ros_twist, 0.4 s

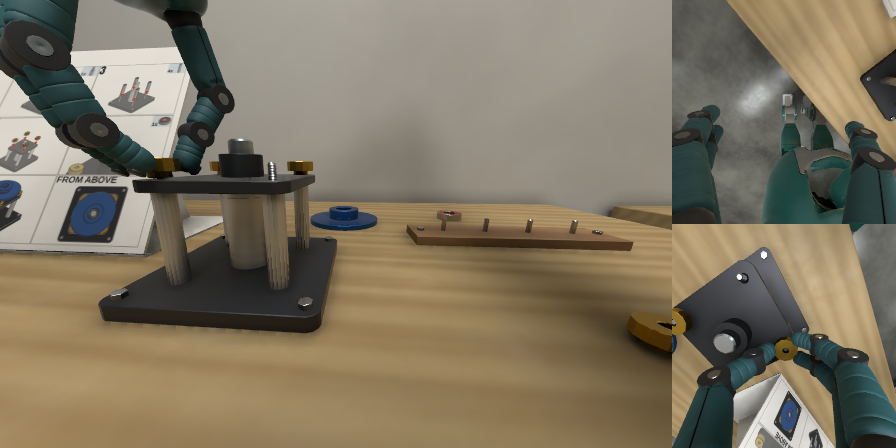R 370 -71 109, 0 0 -100, -32 95 0, 16, tips 0 -17 146, 12 16 147, -12 17 147. L 330 149 179, 0 0 -100, 0 -100 0, 126, tips 0 75 145, 12 -74 147, -12 -74 147. Base. Camera 170 -60 100, 74 -62 -26, -65 -76 0

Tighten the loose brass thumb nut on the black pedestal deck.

right_twist: {linear: {x: 0.001, y: 0.001, z: 0.020}, angular: {x: 0.00, y: 0.00, z: 1.35}}
right_gripper: {position: 0.021}
right_thumb: {thumb_x: 0.000, thumb_y: -0.036, thumb_z: 0.012}
right_index: {index_x: 0.000, index_y: 0.027, index_z: 0.008}
right_middle: {middle_x: 0.000, middle_y: 0.029, middle_z: 0.008}
left_twist: {linear: {x: 0.000, y: 0.000, z: 0.000}, angular: {x: 0.00, y: 0.00, z: 0.00}}
left_gripper: {position: 0.126}
left_thumb: {thumb_x: 0.000, thumb_y: 0.000, thumb_z: 0.000}
left_index: {index_x: 0.000, index_y: 0.000, index_z: 0.000}
left_middle: {middle_x: 0.000, middle_y: 0.000, middle_z: 0.000}
cmd_vel: {linear: {x: 0.000, y: 0.000}, angular: {z: 0.000}}
